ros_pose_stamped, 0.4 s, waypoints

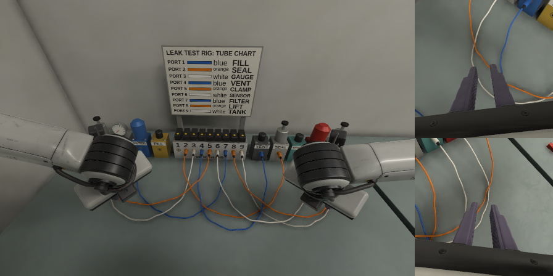R 414 -294 118, 31 -50 -81, -77 -63 10, 24. L 441 229 117, 40 35 -85, 71 -70 4, 25. Base. Head 0 38. Camera 156 0 519, 79 0 -62, 0 -100 0
right_pose: {position: {x: 0.4138, y: -0.2935, z: 0.1176}, orientation: {x: 0.866, y: -0.393, z: 0.258, w: 0.173}}
right_gripper: {position: 0.0241}
left_pose: {position: {x: 0.4406, y: 0.2291, z: 0.1171}, orientation: {x: -0.885, y: -0.375, z: -0.262, w: 0.088}}
left_gripper: {position: 0.0245}
base: {forward: 0.0000, left: 0.0000, turn_left: 0.000}
head: {pan: -0.001, tilt: 0.665}

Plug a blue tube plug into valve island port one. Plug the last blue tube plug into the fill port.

right_pose: {position: {x: 0.3713, y: -0.2397, z: 0.1118}, orientation: {x: 0.821, y: -0.483, z: 0.244, w: 0.184}}
left_pose: {position: {x: 0.4042, y: 0.3230, z: 0.1124}, orientation: {x: -0.844, y: -0.460, z: -0.248, w: 0.122}}
head: {pan: 0.001, tilt: 0.665}
